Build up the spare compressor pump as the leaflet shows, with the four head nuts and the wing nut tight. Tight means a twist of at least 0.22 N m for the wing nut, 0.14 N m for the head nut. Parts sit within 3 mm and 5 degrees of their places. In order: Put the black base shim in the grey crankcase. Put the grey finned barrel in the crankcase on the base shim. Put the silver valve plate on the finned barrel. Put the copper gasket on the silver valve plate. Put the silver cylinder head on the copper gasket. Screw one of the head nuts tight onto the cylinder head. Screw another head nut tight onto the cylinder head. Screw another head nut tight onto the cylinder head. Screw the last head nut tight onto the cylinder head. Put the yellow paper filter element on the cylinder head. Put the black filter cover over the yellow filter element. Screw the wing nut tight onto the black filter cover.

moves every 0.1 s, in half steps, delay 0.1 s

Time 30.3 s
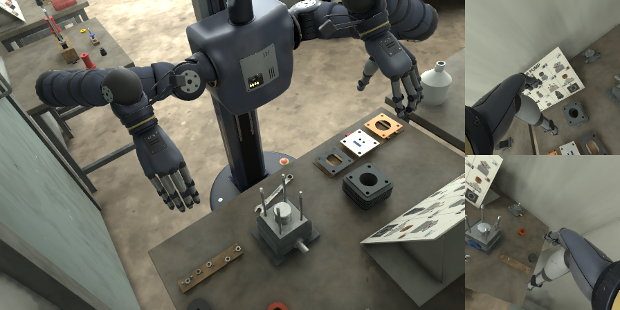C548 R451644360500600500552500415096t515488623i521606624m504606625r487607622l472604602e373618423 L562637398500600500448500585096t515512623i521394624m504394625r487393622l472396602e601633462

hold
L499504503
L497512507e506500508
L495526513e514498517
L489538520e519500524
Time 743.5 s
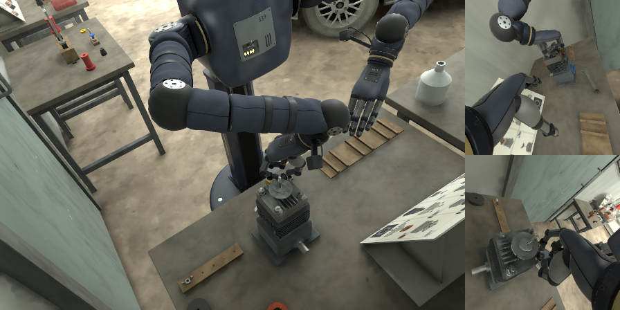C548 R505676382500600500404500528004t509533606i527560608m507545569r490541562l478541556e457605376 L555666416486598487550518585096t515514622i521391623m504391624r487391621l472393600e621624507

Rt505507498i496492498
Rt505507498i495493498
Rt505505499i496495498
Rt505504498i496495497
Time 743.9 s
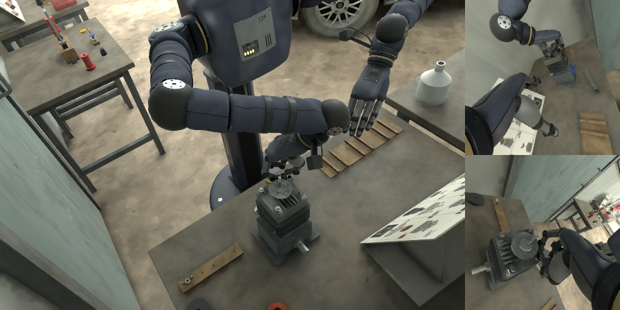C548 R505676382500600500404500528000t509537606i526555609m507545569r490541562l478541556e457605376 L555666416486598487550518585096t515514622i521391623m504391624r487391621l472393600e621624507

R500502500t506504497
Rt506504497i496495496
Rt507505497i496495496
hold
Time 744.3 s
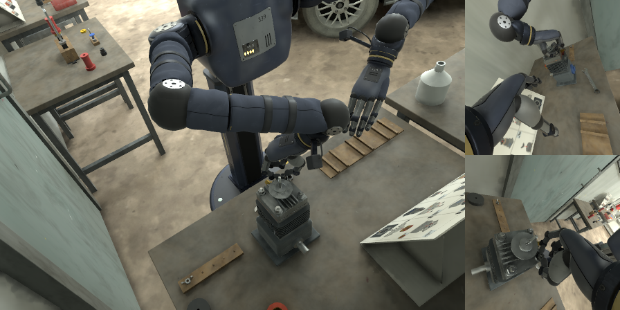C548 R505676382500600500404500528001t512535607i524557609m507545569r490541562l478541556e457605376 L555666416486598487550518585096t515514622i521391623m504391624r487391621l472393600e621624507

Rt506506497i498494497
Rt505506497
Ri499494497
Rt502499499i499502499
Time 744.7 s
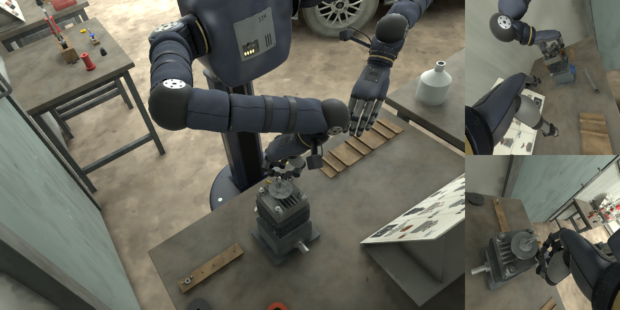C548 R505676383500600500404500528001t517534606i519557609m507545569r490541562l478541556e457605376 L555666416486598487550518585096t515514622i521391623m504391624r487391621l472393600e621624507

Rt502498499i499505499
Rt500497499i500505499
Rt496498500i504502500
Rt491500501i508499500
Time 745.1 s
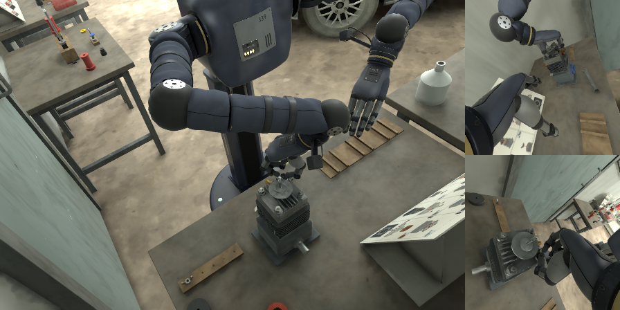C548 R505676382500600500404500528006t519532605i518561608m507545569r490541562l478541556e457605376 L555666416486598487550518585096t515514622i521391623m504391624r487391621l472393600e621624507

Rt489502501i509496500
Rt493503500i506496500
Rt498504499i501495499
Rt504507498i497493498
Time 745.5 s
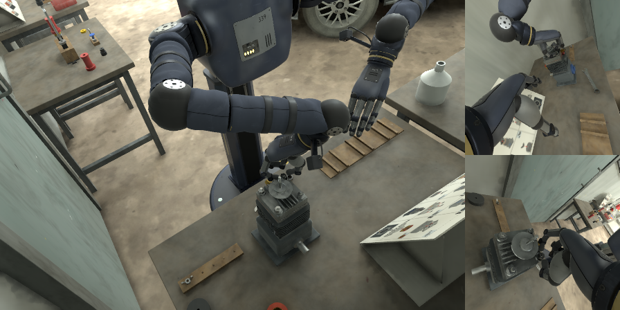C548 R505676382500600500404500528003t508533606i528559608m507545569r490541562l478541556e457605376 L555666416486598487550518585096t515514622i521391623m504391624r487391621l472393600e621624507

Rt505508499i495492498
Rt505505499i496495498
hold
Rt506504498i496495497
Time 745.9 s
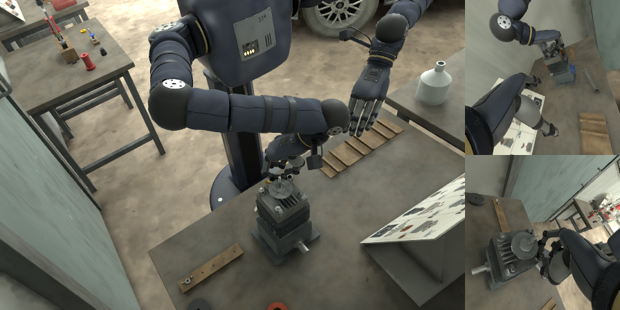C548 R505676382500600500404500528000t509537606i526556609m507545569r490541562l478541556e457605376 L555666416486598487550518585096t515514622i521391623m504391624r487391621l472393600e621624507

Rt506504498
Rt507504497i496495496
Rt507505497
Rt507505497i497494497
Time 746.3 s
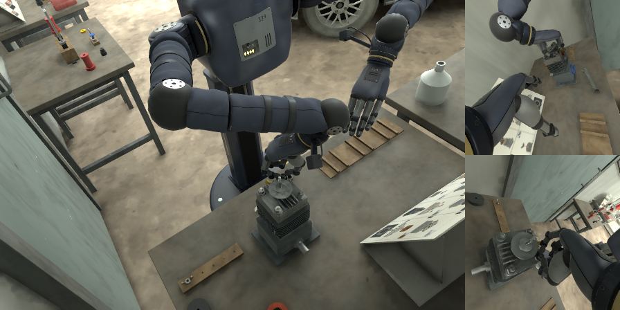C548 R505676383500600500404500528001t512535607i523557609m507545569r490541562l478541556e457605376 L555666416486598487550518585096t515514622i521391623m504391624r487391621l472393600e621624507

Ri498494497
hold
Rt502499500i499501499
Rt502498499i499504499
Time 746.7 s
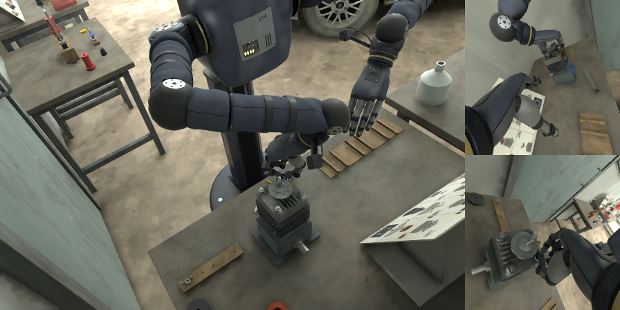C548 R505676383500600500404500528002t517534606i519557609m507545569r490541562l478541556e457605376 L555666416486598487550518585096t515514622i521391623m504391624r487391621l472393600e621624507

Rt501497499i499505499
Rt498498500i502503500
Rt493500500i506500500
Rt490502501i509497500
